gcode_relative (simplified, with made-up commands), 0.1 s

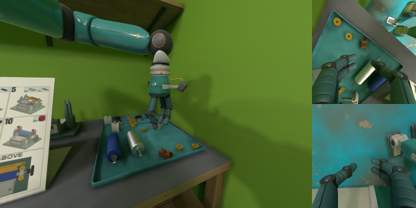R -83 -337 347, 0 0 -100, 34 94 0, 33, tips 0 -26 146, 12 24 147, -12 24 147. L 407 294 923, 0 1 -100, -97 -23 0, 32, tips 0 25 146, 12 -24 147, -12 -24 147. Base. Head 46 11. Camera 170 67 1047, 68 70 -19, 72 -70 0

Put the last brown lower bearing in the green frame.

T1 G91 G1 X0.0 Y0.0 Z0.0 A0.0 B0.0 C0.0 S33.2
T2 G91 G1 X2.6 Y-5.1 Z-13.1 A0.0 B0.0 C0.0 S31.7
